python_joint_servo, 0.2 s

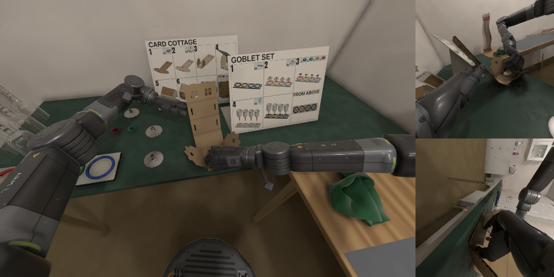R joints 101 43 -118 120 12 -9 1, 469 -4 16, 73 38 -57, -46 89 0, 29, tips 15 17 124, 15 77 125, 6 43 74, -10 41 65, -22 39 60. L joints 87 27 -75 38 139 -92 -70, 584 146 55, -37 -39 -84, -13 92 -37, 30, tips 56 -103 75, 27 -143 97, 4 -153 102, -18 -144 98, -40 -122 87. Torso joints 177. Base. Head 3 40. Camera 164 5 473, 64 4 -77, 5 -100 -1
right.servo_j([1.770, 0.755, -2.053, 2.096, 0.217, -0.159, 0.020])
right.gripper.move(0.029)
right.move_thumb(0.015, 0.017, 0.124)
right.move_index(0.015, 0.077, 0.125)
right.move_middle(0.006, 0.043, 0.074)
right.move_ring(-0.010, 0.041, 0.065)
right.move_little(-0.022, 0.039, 0.060)
left.servo_j([1.510, 0.463, -1.313, 0.657, 2.427, -1.602, -1.217])
left.gripper.move(0.030)
left.move_thumb(0.056, -0.103, 0.075)
left.move_index(0.027, -0.143, 0.097)
left.move_middle(0.004, -0.153, 0.102)
left.move_ring(-0.018, -0.144, 0.098)
left.move_little(-0.040, -0.122, 0.087)
torso.move(0.177)
base.move(0.000, 0.000, 0.000)
head.move(0.053, 0.699)

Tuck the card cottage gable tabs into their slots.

right.servo_j([1.796, 0.770, -2.060, 2.128, 0.223, -0.171, 0.020])
right.move_thumb(0.015, 0.016, 0.124)
right.move_middle(0.006, 0.044, 0.074)
right.move_ring(-0.010, 0.041, 0.066)
right.move_little(-0.021, 0.039, 0.060)
left.move_index(0.026, -0.142, 0.097)
left.move_little(-0.039, -0.123, 0.085)
